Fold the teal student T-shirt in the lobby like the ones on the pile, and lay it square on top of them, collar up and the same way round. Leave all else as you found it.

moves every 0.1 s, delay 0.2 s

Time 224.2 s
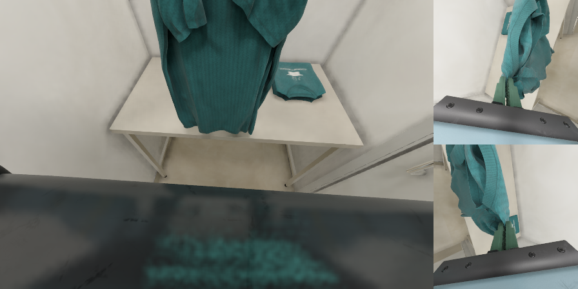C558 R534490351491576564499435576004e591495285 L482489350531573561500564423004e409497294

R493502480499501501500 L493503485498502498500
R493503480498502501500 L493504484498503499500
R493506481498502501500e503495495 L494505485499503500500
R492508481498502501500e505492491 L494507486498503499500
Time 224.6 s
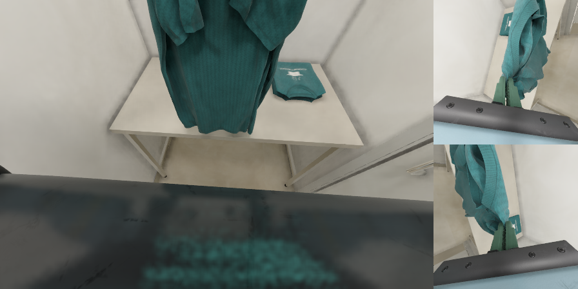C558 R531491344491577563502436577004e593495285 L480490345534574559499563422004e404499293

R492508482498501501500e503494494 L494508486498503499500
R492508484498500501500 L493509488498503499500
R492510488499500502500 L493510490
R493513492499500502500 L493513493499501500500
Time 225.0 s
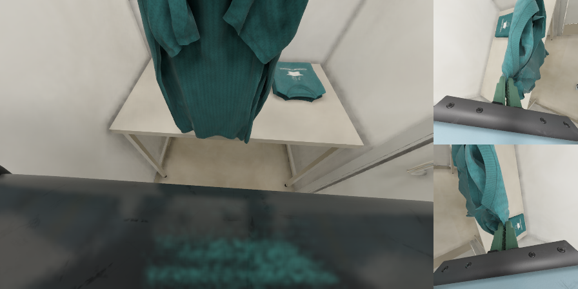C558 R528494336491578562504438579004e594493282 L477493339537574556496561421004e398502292

R493516495499499502500 L493516495
R493519496499498503500 L493519496499500500500
R493523497499498503500 L493523497498500500500
R493526497499498503500 L493526498e487513497
